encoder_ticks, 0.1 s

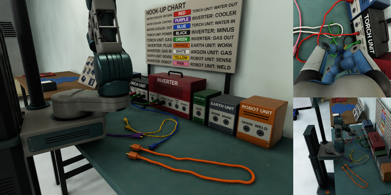R joints 37 -124 14 129 23 1 118, 348 326 150, 42 51 -75, 77 -64 0, 12, tips 0 -12 156, -14 0 128, 0 18 157, 23 0 97. Torso joints 593. Base. Camera -9 -726 391, 45 85 -28, 88 -47 -2
2474,640,2210,3514,2304,2064,3392,12,0,-12,156,-14,0,128,0,18,157,23,0,97,593,0,0,2048

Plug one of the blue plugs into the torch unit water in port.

2328,702,2337,3402,2433,2126,3554,0,0,-5,152,-16,0,126,0,6,152,24,0,99,594,0,0,2048
